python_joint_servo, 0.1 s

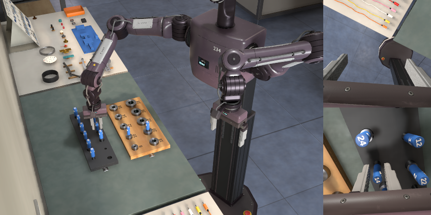R joints 87 58 -116 81 -61 3 59, 490 -393 40, 0 0 -100, 83 -56 0, 26. L joints 162 47 -147 108 -84 41 130, 429 322 400, 0 0 -100, 0 -100 0, 110. Torso joints 878. Base. Camera 1320 921 1350, -55 -56 -62, -71 70 -1
right.servo_j([1.515, 1.004, -2.026, 1.411, -1.067, 0.045, 1.026])
right.gripper.move(0.026)
left.servo_j([2.830, 0.824, -2.561, 1.883, -1.466, 0.711, 2.260])
left.gripper.move(0.110)
torso.move(0.878)
base.move(0.000, 0.000, 0.000)

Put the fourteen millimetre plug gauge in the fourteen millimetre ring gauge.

right.servo_j([1.510, 1.004, -2.025, 1.414, -1.059, 0.038, 1.029])
right.gripper.move(0.022)
